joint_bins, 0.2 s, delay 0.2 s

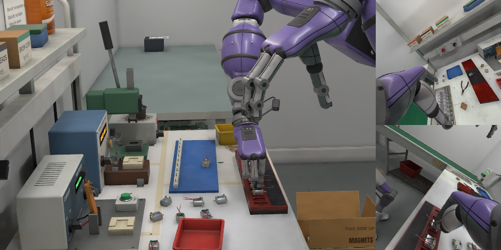R joints -30 127 11 122 -11 10 83, 355 -201 51, -8 3 -100, 32 95 0, 0, tips 15 40 125, 16 53 126, 6 43 74, -10 40 66. L joints 94 42 -21 108 53 -115 31, 534 264 370, 0 0 -100, -100 0 0, 96, tips 15 12 123, 21 -106 124, 4 -106 125, -13 -107 122. Torso joints 404. Base. Camera 903 948 570, -30 -91 -28, -95 32 -3

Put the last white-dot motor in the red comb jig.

140 130 122 131 130 131 130 31 128 124 128 128 132 128 128 128 128 128 128 128 128 128 128 128 128 128 128 255 128 128 128 128 128 128 128 128 128 128 128 128 128 128 128 128
